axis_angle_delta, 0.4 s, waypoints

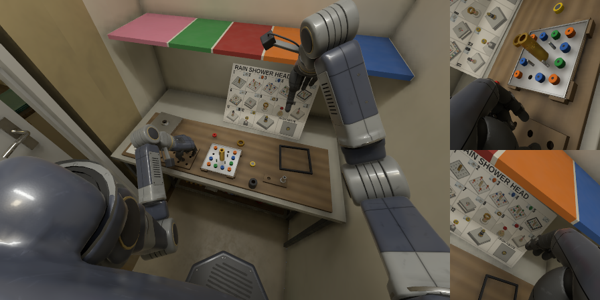R 592 17 372, 0 0 -100, 100 0 0, 96, tips 15 -12 123, 21 106 124, 4 106 125, -13 107 122, -28 104 102. L 440 347 71, 6 10 -99, -84 55 0, 18, tips 15 -24 124, 15 -70 126, 7 -44 74, -10 -40 66, -22 -39 59. Camera 103 30 689, 56 24 -80, 39 -92 0

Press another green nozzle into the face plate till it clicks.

right position: 0.0 0.1 0.0
left position: -1.5 7.6 -0.1; rotation: -0.71 0.49 -0.50 6.7; gripper: 1.8; thumb: 0.0 0.0 0.0; index: 0.0 0.0 0.0; middle: 0.0 0.0 0.0; ring: 0.0 -0.1 0.0; little: 0.0 0.0 0.0
